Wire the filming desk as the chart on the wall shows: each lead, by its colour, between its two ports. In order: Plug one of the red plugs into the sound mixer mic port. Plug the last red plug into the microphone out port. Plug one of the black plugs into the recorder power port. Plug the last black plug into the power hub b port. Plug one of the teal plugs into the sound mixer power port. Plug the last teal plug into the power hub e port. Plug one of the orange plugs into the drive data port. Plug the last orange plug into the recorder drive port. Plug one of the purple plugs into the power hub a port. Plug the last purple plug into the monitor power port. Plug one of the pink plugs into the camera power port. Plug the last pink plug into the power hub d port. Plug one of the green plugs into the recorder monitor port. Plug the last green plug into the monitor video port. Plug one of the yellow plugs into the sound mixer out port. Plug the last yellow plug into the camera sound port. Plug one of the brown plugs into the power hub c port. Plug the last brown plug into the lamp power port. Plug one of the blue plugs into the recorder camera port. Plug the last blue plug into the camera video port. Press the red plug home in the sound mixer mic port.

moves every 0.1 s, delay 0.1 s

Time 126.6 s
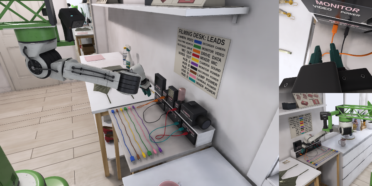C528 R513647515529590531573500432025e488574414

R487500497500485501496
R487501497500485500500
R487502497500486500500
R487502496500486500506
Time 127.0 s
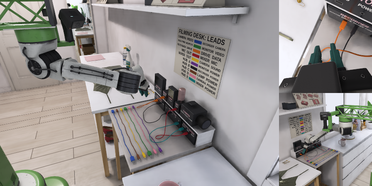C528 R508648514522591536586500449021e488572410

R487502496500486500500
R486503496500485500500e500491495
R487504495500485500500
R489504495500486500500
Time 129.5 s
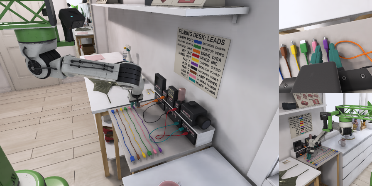C528 R488666508485591539594500535021e489567413

R499509503500500500496
R499508502
R500504501
R500501500500500500506
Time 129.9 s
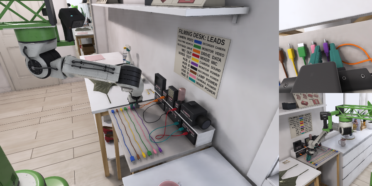C528 R488670509485591539594500535024e489569414

R500500499
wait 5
R500500500500500500481
hold
hold
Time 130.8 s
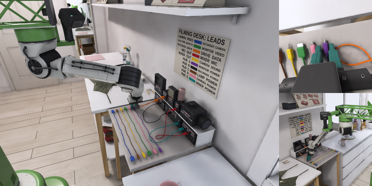C528 R488670509485591539594500535020e489569414

hold
hold
hold
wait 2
R499493499500501500500
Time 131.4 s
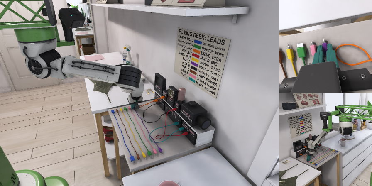C528 R488670509485591539594500535011e489569414

R499487498500502500500
R500481495500505500500e500487489
R501478493501507500500
R503477491501510500500
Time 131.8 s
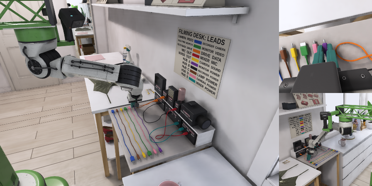C528 R488664507487591540595500530011e488565410

R506480488500513500500
R508483486500515500500
R509485485500516500500
R509488484500517501500e493502477
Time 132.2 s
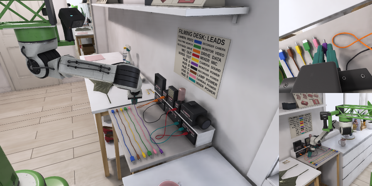C528 R490656503494591542599500514011e487564402

R510491484500517500500
R510493486500516500500
R509495487500516500500
R509497487500515500500
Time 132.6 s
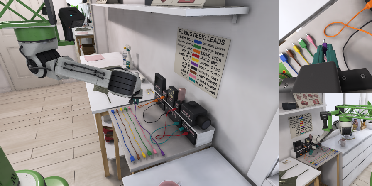C528 R495652496506591542599500486011e482567391

R510497487500515500500
R511497487500515500500e494508488
R511498487500515500500
R512498488500515500500
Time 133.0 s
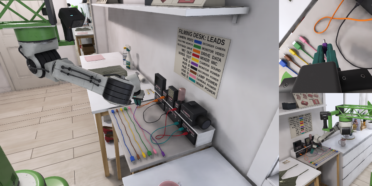C528 R499651490515591540593500464011e479572385

R513498488500515500500
R513499490500516500500
R514498490500516499500
R514498491499515499500e498505499
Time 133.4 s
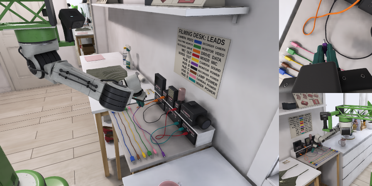C528 R504650485523591535583501444011e477576382

R515499491499515500500
R515499492500515500500
R516500493500516500500
R521502495500517500500
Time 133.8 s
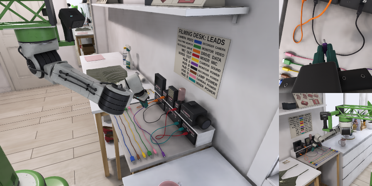C528 R511650481531591529568500426011e476579382

R525505497500517500500e503509511
R529509500500517500500
R531512502500516499500
R531514505500513499500e506510521
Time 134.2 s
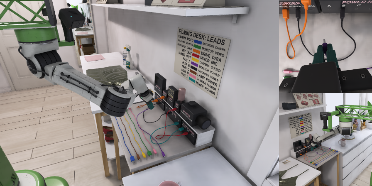C528 R522653480537591520547500412011e478584389

R530516507500509499500
R527517509500505500500
R522516509500503500500
R515511508
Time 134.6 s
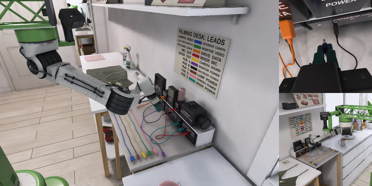C528 R535660483539591515536500407011e480588398

R510505506
R505501503
hold
hold
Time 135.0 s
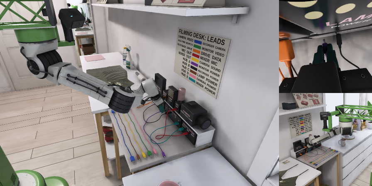C528 R539662485539591515535500406011e481588401

R499499502
R500498504
hold
R501499501
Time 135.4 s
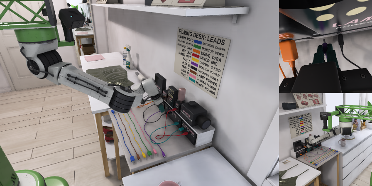C528 R539662486539591515535500406011e481588402

R500499500
hold
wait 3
R501500499
hold
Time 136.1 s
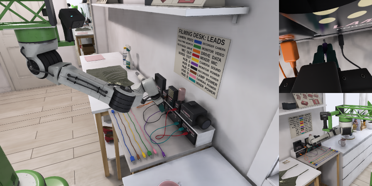C528 R539662486539591515535500406011e481588402

R501500500
R502500501
R503500501e502496503
R503499501
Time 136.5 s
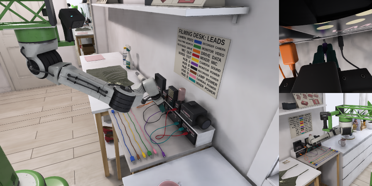C528 R540662486539591515535500406011e481588402

R503499501
R503499501
R504499502
R504499502
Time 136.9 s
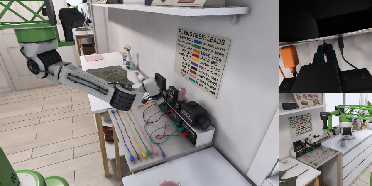C528 R540662487539591515535500406011e482587403

R504500502
R505500503
R506499503
R506500503
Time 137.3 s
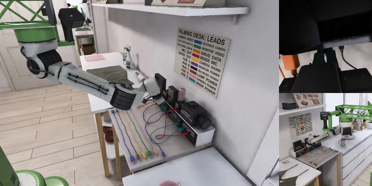C528 R541662487539591514535500406011e482587404

R505500502
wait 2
R502500501
R500499501
R499499500
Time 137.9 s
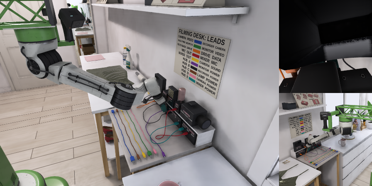C528 R542662487539591514535500406011e482587404

R498499500
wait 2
R499499500500500500514
R499499501500500500510
hold
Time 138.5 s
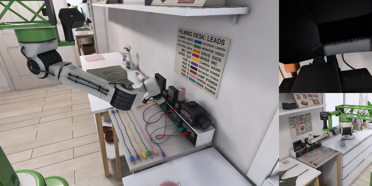C528 R542662487540591515535500406011e482587404

hold
hold
hold
hold
hold
